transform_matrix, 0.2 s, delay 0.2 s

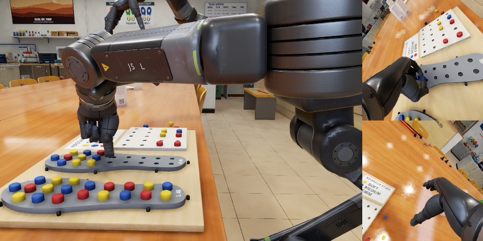R 582 -117 323, 0 0 -100, 100 0 0, 96, tips 15 -12 123, 21 106 124, 4 106 125, -13 107 122, -28 104 102. L 527 265 36, 0 0 -100, -34 94 0, 5, tips 18 -33 106, 18 -60 108, 6 -45 65, -10 -42 58, -21 -41 53. Camera 346 770 230, 6 -97 -22, -100 -6 1
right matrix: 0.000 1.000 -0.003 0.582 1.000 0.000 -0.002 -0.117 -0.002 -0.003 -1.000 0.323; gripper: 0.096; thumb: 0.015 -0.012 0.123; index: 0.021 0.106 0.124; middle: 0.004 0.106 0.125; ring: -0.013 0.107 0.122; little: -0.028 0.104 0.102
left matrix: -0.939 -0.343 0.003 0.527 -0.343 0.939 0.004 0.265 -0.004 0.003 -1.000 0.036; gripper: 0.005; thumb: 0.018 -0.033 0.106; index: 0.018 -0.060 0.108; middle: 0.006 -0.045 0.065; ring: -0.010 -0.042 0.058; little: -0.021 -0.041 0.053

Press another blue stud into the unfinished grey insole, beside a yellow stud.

right matrix: 0.000 1.000 -0.001 0.583 1.000 0.000 -0.001 -0.117 -0.001 -0.001 -1.000 0.323
left matrix: -0.939 -0.343 0.003 0.529 -0.343 0.939 0.004 0.264 -0.004 0.003 -1.000 0.030; gripper: 0.000; thumb: 0.018 -0.035 0.105; index: 0.019 -0.055 0.105
